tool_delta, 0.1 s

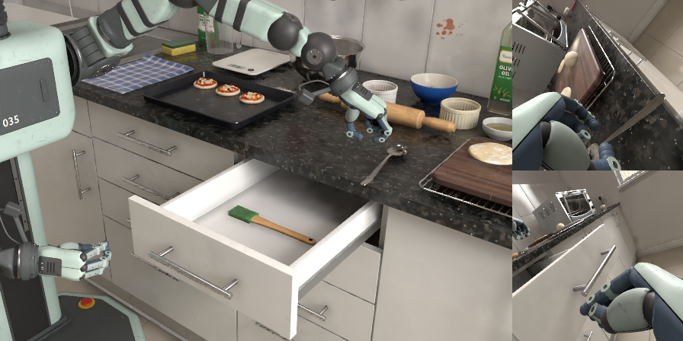R -274 611 877, 61 21 76, 78 0 -62, 0, tips 11 42 101, 17 37 103, 3 42 105, -10 42 102. L 220 472 1040, 12 99 12, -90 6 43, 10, tips 14 -24 90, 15 -55 91, 5 -36 63, -8 -34 55. Camera 1391, 0 46 89, 100 0 0

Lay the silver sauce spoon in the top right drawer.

Rt507528480i498483489m501489493r500500500 L490486509502500512501t500500500i499500500m500500499r500500500
